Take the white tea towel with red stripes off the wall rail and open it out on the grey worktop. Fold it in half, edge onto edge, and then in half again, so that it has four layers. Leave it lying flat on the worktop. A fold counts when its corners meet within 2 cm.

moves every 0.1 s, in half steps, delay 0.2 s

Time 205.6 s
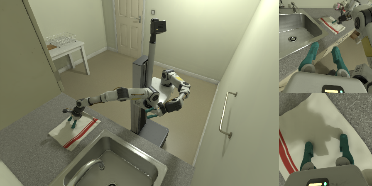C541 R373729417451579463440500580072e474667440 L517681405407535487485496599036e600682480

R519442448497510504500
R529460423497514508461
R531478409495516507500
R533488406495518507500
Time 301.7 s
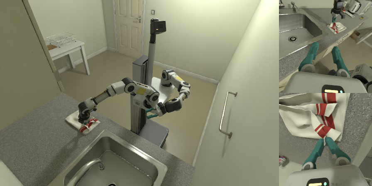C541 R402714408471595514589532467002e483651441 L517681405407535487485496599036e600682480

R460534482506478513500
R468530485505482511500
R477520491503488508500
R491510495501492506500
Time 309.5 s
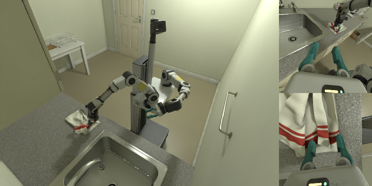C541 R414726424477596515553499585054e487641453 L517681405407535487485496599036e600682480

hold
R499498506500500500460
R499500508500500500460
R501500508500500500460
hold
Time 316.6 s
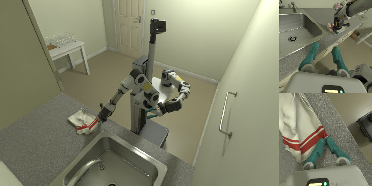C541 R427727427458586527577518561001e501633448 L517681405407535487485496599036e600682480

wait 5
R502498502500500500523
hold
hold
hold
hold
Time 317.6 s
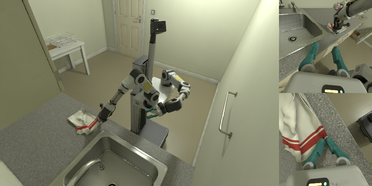C541 R427726427458586527577518561011e501633448 L517681405407535487485496599036e600682480

hold
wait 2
R504490501
R508470503
R506456501500496500500
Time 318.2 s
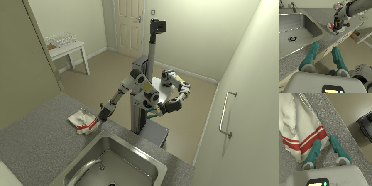C541 R427726427458586527577518561024e501633448 L517681405407535487485496599036e600682480

R495458491502488498500
R479464479506480497500
R466462469509472495500
R455462461511466493500
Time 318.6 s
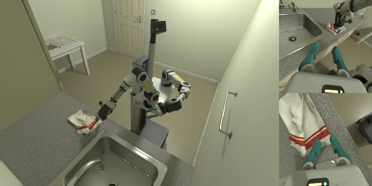C541 R426718425457586526572516567024e503631450 L517681405407535487485496599036e600682480

R447472456511462495500
R441488447510462497500
R433502442510462499500
R428512436508462501500
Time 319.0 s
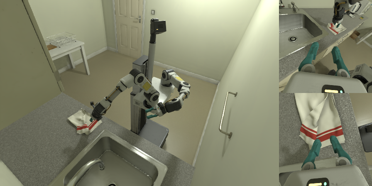C541 R416713416454586521553508584024e498635447 L517681405407535487485496599036e600682480

R426516435508462501500
R434514440508464501500
R448510454506470503500
R466506469504480503500
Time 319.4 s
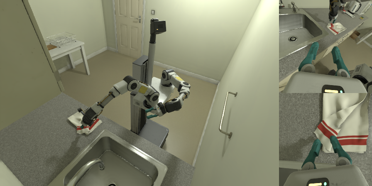C541 R401716402451586515530501595024e486647441 L517681405407535487485496599036e600682480

R482502485502490502500
hold
hold
hold
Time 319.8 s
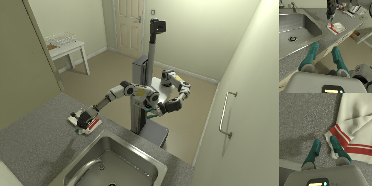C541 R396717398449585512521499598024e483652439 L517681405407535487485496599036e600682480

R494514499499486506500
R486532498501472508500
R484542498501466510500
R484540498501468510500
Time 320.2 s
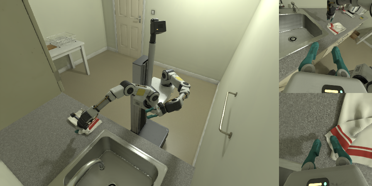C541 R395720398445584507512499599024e483652440 L517681405407535487485496599036e600682480

R492534501499478506500
R499526506
R503520505
R503514505
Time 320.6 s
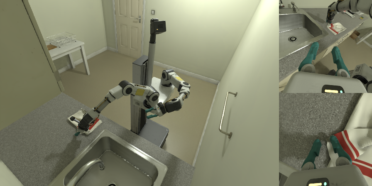C541 R392727398442581498497499600024e481653442 L517681405407535487485496599036e600682480

hold
R502504502
hold
hold
R501504504500500500476
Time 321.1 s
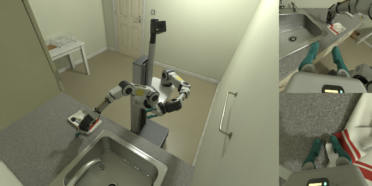C541 R393729398441581498496499600024e481654441 L517681405407535487485496599036e600682480

R501502508
hold
hold
hold
hold
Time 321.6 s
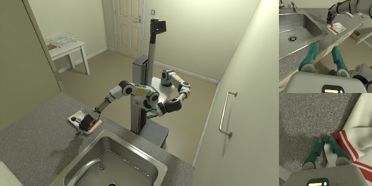C541 R393729399441581498496499600001e481653442 L517681405407535487485496599036e600682480

hold
R502500502
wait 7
R508484503498508500500
R513470506494516497500
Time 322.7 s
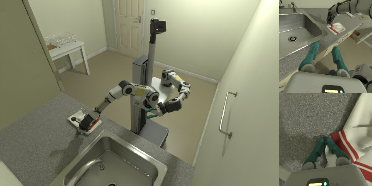C541 R393729399441581498496500600001e481653442 L517681405407535487485496599036e600682480

R519456509490524497500
R521454511490530497500
R520460513491532495500
R520470515489532494500
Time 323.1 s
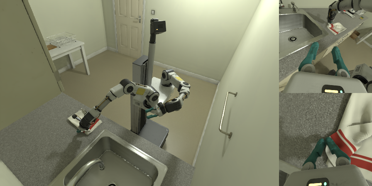C541 R396722400443582503512505599001e484649442 L517681405407535487485496599036e600682480

R520474517487534494500
R520476517489534494500
R518474515489532494500
R520474515489532494500
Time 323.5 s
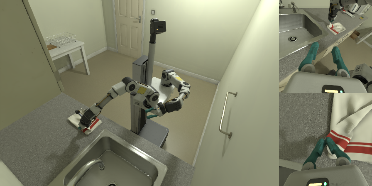C541 R400717403447585508534512593001e487646443 L517681405407535487485496599036e600682480

R520474517488534496500
R520476517488532496500
R516478512490526497500
R513486510495520495500
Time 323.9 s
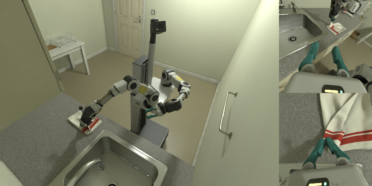C541 R403712406452587513555518582000e489643444 L517681405407535487485496599036e600682480

R505492505
R502496502498504498500
hold
hold
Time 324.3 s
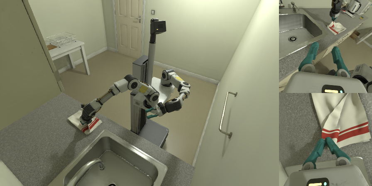C541 R405710407455588514562519576000e490642444 L517681405407535487485496599036e600682480

hold
hold
R502498502
hold
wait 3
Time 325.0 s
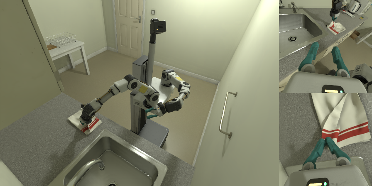C541 R405710407456588514562519576000e490642444 L517681405407535487485496599036e600682480

hold
hold
hold
hold
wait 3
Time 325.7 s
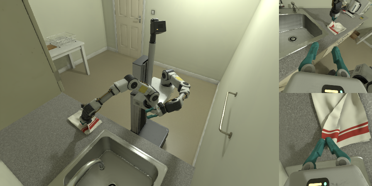C541 R405710407456588514562519576000e490642444 L517681405407535487485496599036e600682480

hold
hold
hold
hold
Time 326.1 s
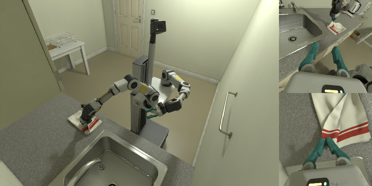C541 R405710407456588514562519576000e490642444 L517681405407535487485496599036e600682480

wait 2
R507498505498508502500
R515498508494516501500
R523496511490526501500
R526496514488532500500
R528496514488534500500
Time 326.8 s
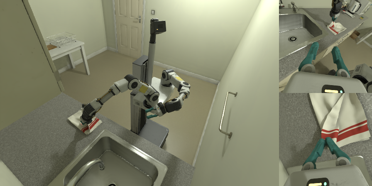C541 R406710408456589515568522570000e491641444 L517681405407535487485496599036e600682480

R528496514488534498500
R528496514488534498500
R529496512488534500500
R526498514488534500500
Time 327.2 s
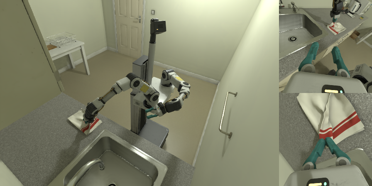C541 R412710411460590517582527550000e495638445 L517681405407535487485496599036e600682480

R526500516488534500500
R526506516488534500500
R526510516490534503500
R526512516490534503500
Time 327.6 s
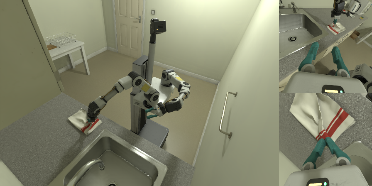C541 R417710413464591518591531527000e498636446 L517681405407535487485496599036e600682480

R524512515490534503500
R524512515490534503500
R524512515490532503500
R520508513492526503500
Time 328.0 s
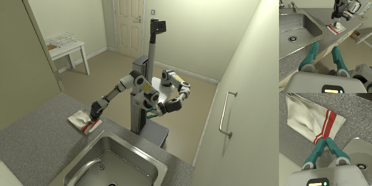C541 R422713416466592520594534502000e500634446 L517681405407535487485496599036e600682480

R515506510494520501500
R509502505
R504500503498504500500
hold
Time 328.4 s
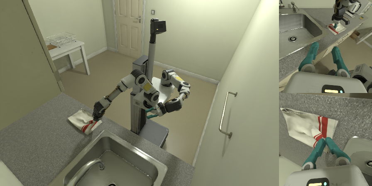C541 R425715418468593520592535484000e502633446 L517681405407535487485496599036e600682480

hold
hold
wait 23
R513506510501500504500
R524514515505500507500
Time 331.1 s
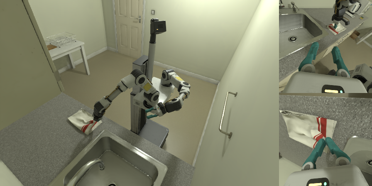C541 R425715418469593520592535483000e502633446 L517681405407535487485496599036e600682480

R531518521505500509500
R530516518505500507500
R518510513503500505500
hold
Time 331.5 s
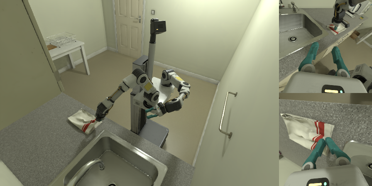C541 R430718421464591523590540484000e506631447 L517681405407535487485496599036e600682480

hold
hold
hold
hold
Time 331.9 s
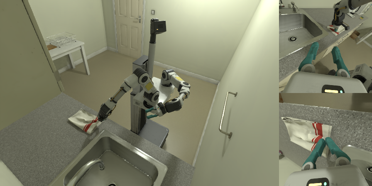C541 R431719422463590524590541485000e506631447 L517681405407535487485496599036e600682480

hold
R502498502
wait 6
R505512507506494503500
R508528513511486506500
R508536513515484508500
R507534511513486508500
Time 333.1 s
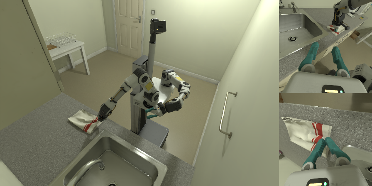C541 R432721423461589525590542488000e506631446 L517681405407535487485496599036e600682480

R505520507509492505500
R501506504
R501498504500500502500
R502498502
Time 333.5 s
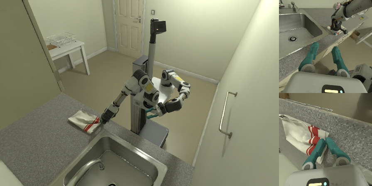C541 R433726424456585529588547499000e506632443 L517681405407535487485496599036e600682480

hold
hold
R500498502500500500516
hold
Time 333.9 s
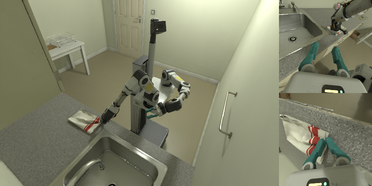C541 R433727424455585528588547499000e506632443 L517681405407535487485496599036e600682480

hold
hold
hold
hold
hold
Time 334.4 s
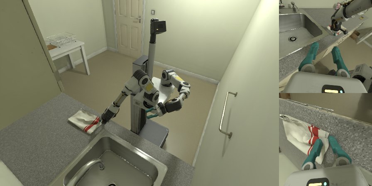C541 R433726424455585528588547499016e506632443 L517681405407535487485496599036e600682480

R508478499
R515452496
R508450497502494498500
R496470499505486495500
R484484500508478489500
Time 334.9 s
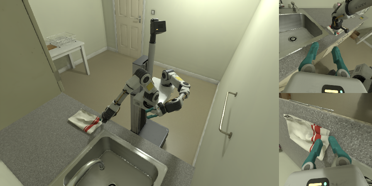C541 R434720424455585528588547500016e510630447 L517681405407535487485496599036e600682480

R478486497510472487500
R476482499510470487500
R476480501510468487500
R476480501510468485500
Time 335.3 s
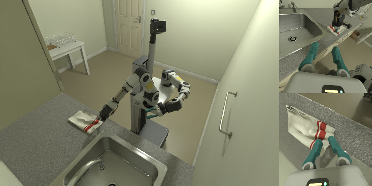C541 R430717423457587526590539519016e508630448 L517681405407535487485496599036e600682480

R476482499510468485500
R476482499510468487500
R476482499510468487500
R476482499510468487500
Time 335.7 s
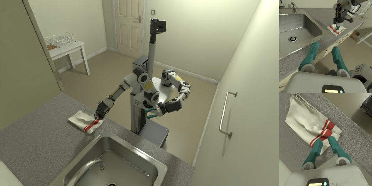C541 R425713422461589523587528542016e505631449 L517681405407535487485496599036e600682480

R476482499510468487500
R480484499510472489500
R486488500507478493500
R494492501503488496500
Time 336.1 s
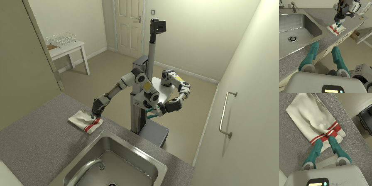C541 R420710422464591521577516561016e501633449 L517681405407535487485496599036e600682480

hold
R500496502500500500500
hold
hold
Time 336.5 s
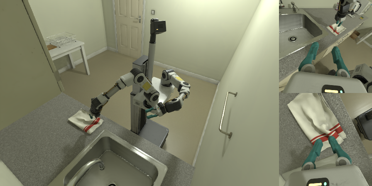C541 R419709422465591520574514566016e500633449 L517681405407535487485496599036e600682480

R487506504504494499532
R473514508506486497500
R456524512509478493500
R446528513511472493500e450534499
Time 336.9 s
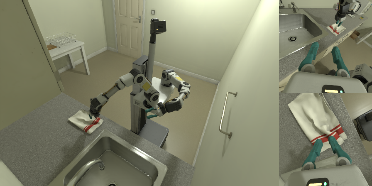C541 R416711422465591521571511569021e498635449 L517681405407535487485496599036e600682480

R442530514513472494500
R443528514511472493500
R452522512509476495500
R464520509506482497500
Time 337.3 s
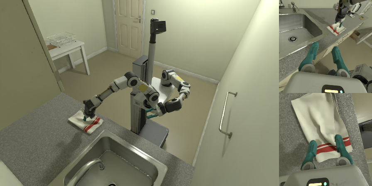C541 R405717425466591522557501582048e488642448 L517681405407535487485496599036e600682480

R481532505504490499500
R493548505
R501546504
R503532505
